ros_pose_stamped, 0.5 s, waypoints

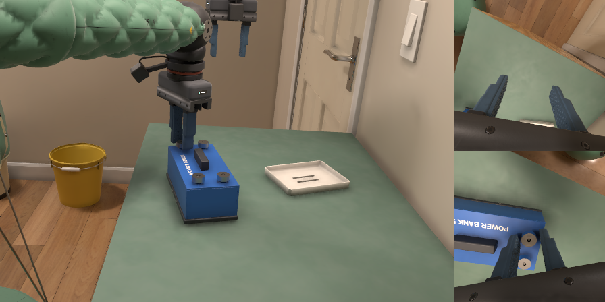R 611 -265 86, -1 0 -100, -55 84 0, 29. L 716 20 204, 0 0 -100, 98 20 0, 60. Camera 598 -1126 416, 11 92 -38, 99 -9 7
right_pose: {position: {x: 0.6110, y: -0.2648, z: 0.0857}, orientation: {x: 0.285, y: -0.959, z: -0.001, w: 0.003}}
right_gripper: {position: 0.0289}
left_pose: {position: {x: 0.7162, y: 0.0196, z: 0.2038}, orientation: {x: -0.634, y: -0.774, z: 0.001, w: 0.002}}
left_gripper: {position: 0.0602}

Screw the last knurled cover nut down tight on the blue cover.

right_pose: {position: {x: 0.6118, y: -0.2653, z: 0.0852}, orientation: {x: 0.285, y: -0.959, z: -0.002, w: 0.003}}
right_gripper: {position: 0.0169}
left_pose: {position: {x: 0.7165, y: 0.0190, z: 0.2026}, orientation: {x: -0.634, y: -0.774, z: 0.001, w: 0.003}}
